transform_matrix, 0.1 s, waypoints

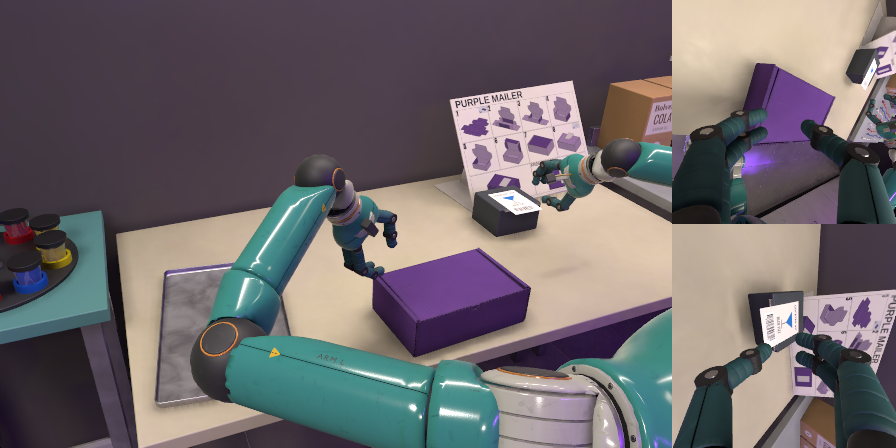R 736 -320 151, 78 0 -62, 62 0 78, 25, tips 0 -22 145, 12 21 146, -12 20 146. L 580 153 177, 23 -56 -80, 32 -73 60, 36, tips 0 27 145, 12 -26 146, -12 -26 146. Base. Camera -204 537 713, 82 -31 -48, -36 -93 -1
right matrix: -0.001 0.620 0.785 0.736 1.000 0.002 0.000 -0.320 -0.001 0.785 -0.620 0.151; gripper: 0.025; thumb: 0.000 -0.022 0.145; index: 0.012 0.021 0.146; middle: -0.012 0.020 0.146
left matrix: 0.918 0.323 0.230 0.580 0.396 -0.730 -0.556 0.153 -0.012 0.602 -0.798 0.177; gripper: 0.036; thumb: 0.000 0.027 0.145; index: 0.012 -0.026 0.146; middle: -0.012 -0.026 0.146
base: 0.000 0.000 0.000

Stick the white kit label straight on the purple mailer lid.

right matrix: 0.001 0.416 0.910 0.758 1.000 0.001 -0.001 -0.318 -0.001 0.910 -0.416 0.091; gripper: 0.026; thumb: 0.000 -0.021 0.145; index: 0.012 0.020 0.146
left matrix: 0.915 0.329 0.232 0.580 0.403 -0.728 -0.555 0.154 -0.013 0.601 -0.799 0.178; gripper: 0.037; thumb: 0.000 0.027 0.146
base: 0.001 0.000 0.000
